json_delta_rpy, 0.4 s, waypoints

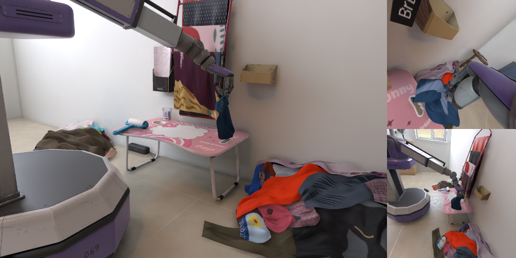R 672 -350 478, 6 -15 -99, 40 -90 16, 0, tips 15 36 121, 25 50 120, 5 52 124, -13 48 119, -28 50 106. Camera -378 -853 622, 82 52 -26, 54 -84 3

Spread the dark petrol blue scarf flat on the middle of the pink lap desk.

{"arm": {"position": {"x": 0.9, "y": 20.8, "z": -14.5}, "rotation": {"roll": 0.7, "pitch": 0.2, "yaw": 0.4}, "thumb": {"thumb_x": 2.8, "thumb_y": 22.0, "thumb_z": -9.1}, "index": {"index_x": -5.5, "index_y": -12.7, "index_z": -5.6}, "middle": {"middle_x": 0.3, "middle_y": -9.0, "middle_z": -4.4}, "ring": {"ring_x": 0.0, "ring_y": -0.1, "ring_z": 0.0}, "little": {"little_x": 0.2, "little_y": 0.6, "little_z": 0.5}}}
